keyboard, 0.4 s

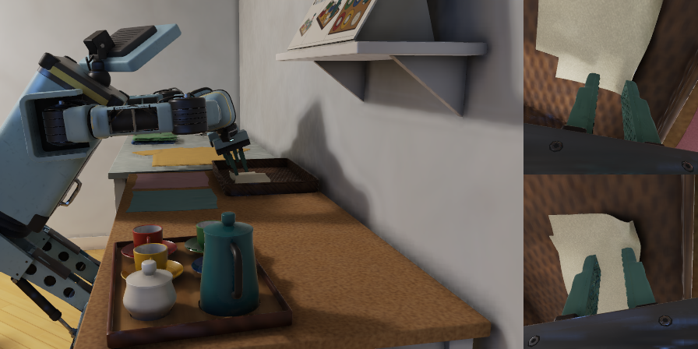R -69 318 1643, 30 95 6, -93 31 -18, 23. L -107 319 1833, 30 95 6, -93 31 -18, 23. Base. Camera 378, 0 20 98, 100 0 0

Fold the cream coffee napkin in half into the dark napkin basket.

R> d10 r13 w1 k2 j11 x3 L> d10 r13 w2 k2 j11 x3
